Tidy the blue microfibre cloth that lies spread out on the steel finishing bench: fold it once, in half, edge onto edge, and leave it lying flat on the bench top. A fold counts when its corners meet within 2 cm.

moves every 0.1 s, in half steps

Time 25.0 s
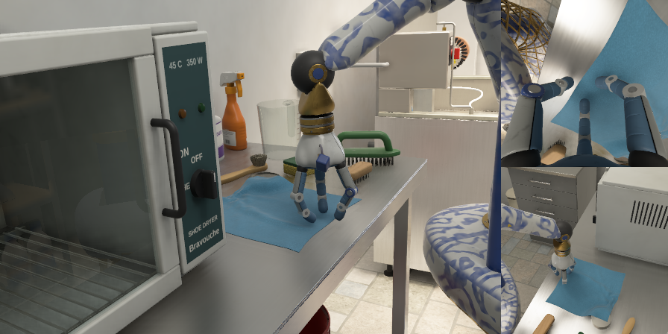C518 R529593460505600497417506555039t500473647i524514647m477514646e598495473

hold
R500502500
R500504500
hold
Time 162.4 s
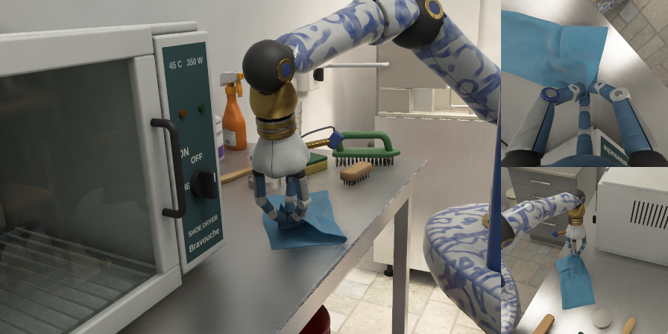C518 R511585439507598520467522408004t500492646i509506647m491506647e572512473

R490524490500488502500
R490524490500488502500
R490522492500488500500
R490522492500490500500
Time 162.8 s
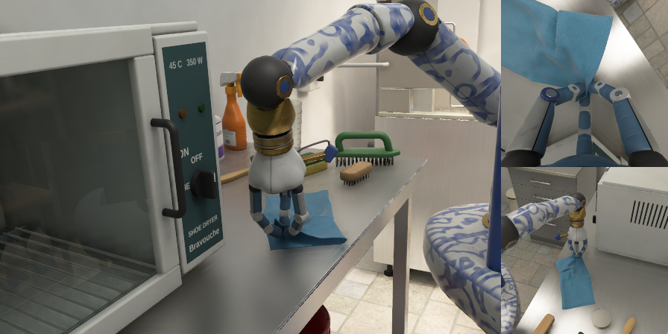C518 R509590437505598521475522406004t500492646i509506647m491506647e570515472

R492520492500492500500
R494516493500492500500
R495510497
hold
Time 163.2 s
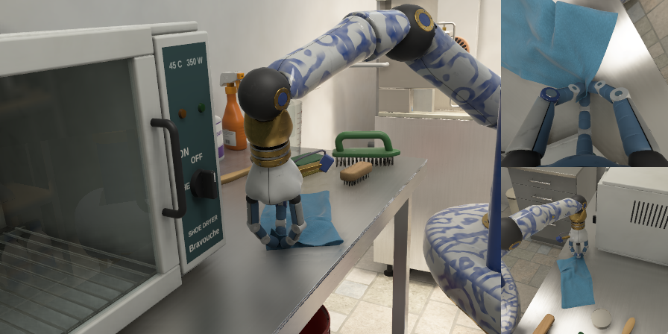C518 R507593436505598522480522405004t500492646i509506647m491506647e568517471

hold
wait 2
Rt500494500i508504499m492504499
hold
Ri509504500m492504500
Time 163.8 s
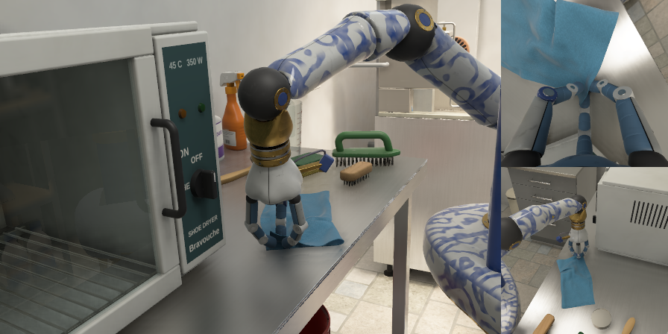C518 R507593436505598522480522405013t500488646i514508646m486508646e568517471

Ri506503500m494503500
hold
Ri502501500
Rm499501500
hold
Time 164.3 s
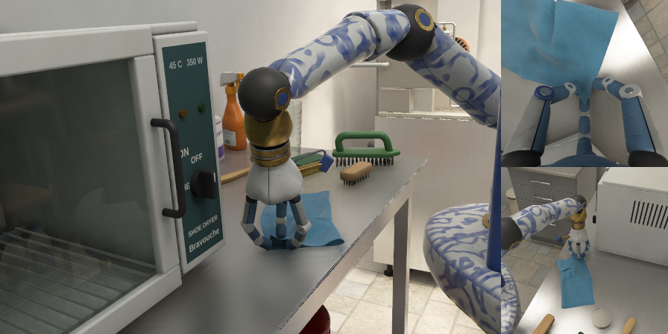C518 R507593436505598522480522405023t500486646i520511646m480511646e568517471

hold
R499498496t500489500i502501500m498501500
R496496491t500483500i507504500m494504500
R491494486498498500500t500483500i509505500m491505500
R490492484496498501500m493504500
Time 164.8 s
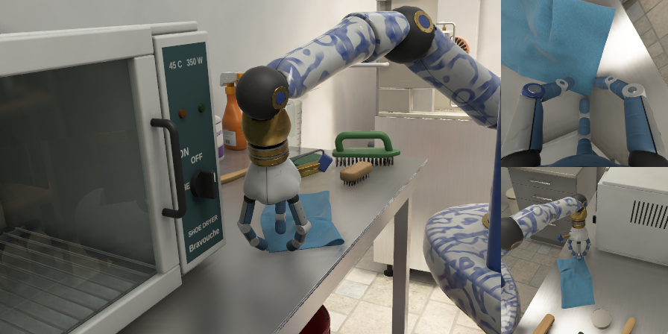C518 R506592434504598521480522404041t500471646i525514646m476514646e567518470

R490488482492500502500
R490482482488500503500
R493472485486502503500
R499464488484504504500
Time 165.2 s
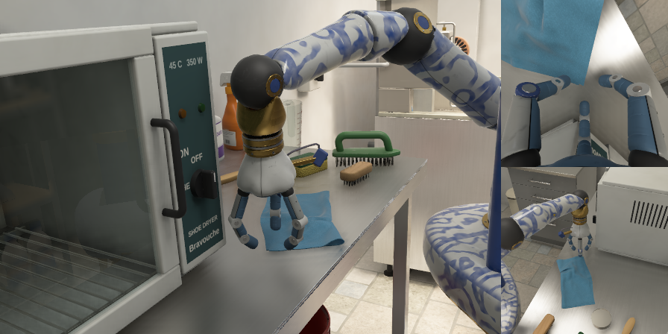C518 R504589430503599514479514403050t500467646i529516646m472516646e567518470

R506454490482504504500
R511446495484506504500
R518444498488510503500
R522446499492512502500
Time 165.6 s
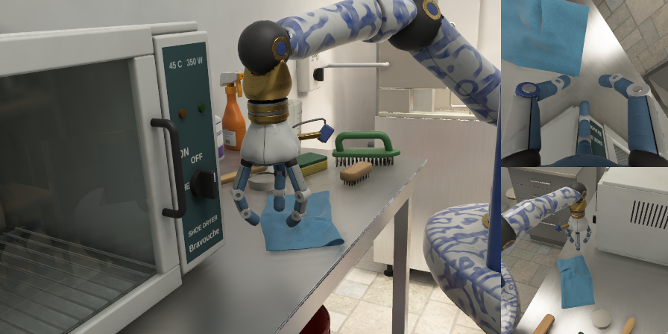C518 R506578429500600503474503403050t500467646i529517646m472516646e572512474

R527448502496510501500
R528456504496508499500
R517472504498506498500
R505490503
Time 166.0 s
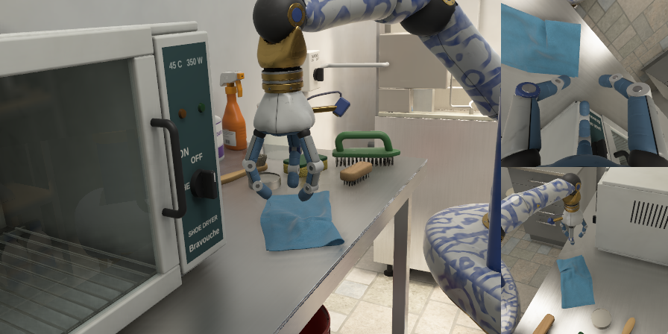C518 R511569429500600500468500405050t500467646i529517646m472516646e578507476

hold
hold
hold
hold
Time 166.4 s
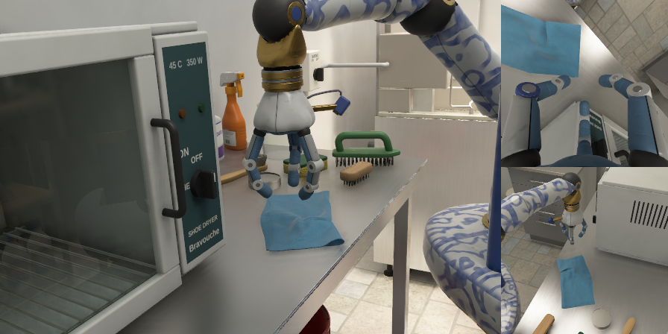C518 R511569429500600500468500405050t500467646i529517646m472516646e577507476

hold
hold
hold
hold
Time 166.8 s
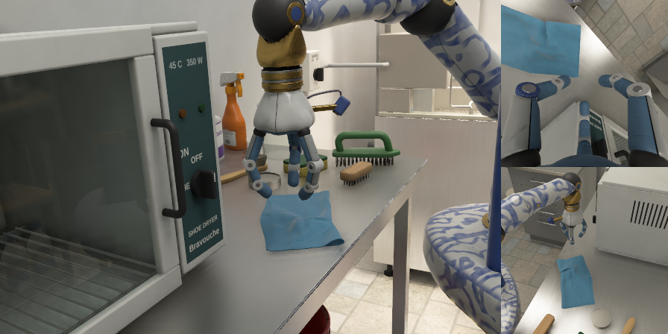C518 R511569429500600500468500405050t500467646i529517646m472516646e577507476

hold
hold
hold
hold
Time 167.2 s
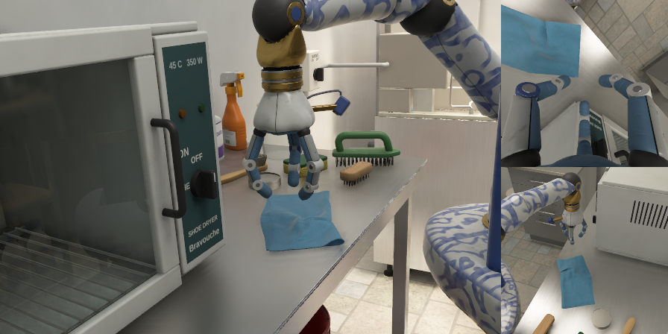C518 R511569429500600500468500405050t500467646i529517646m472516646e577507476

done
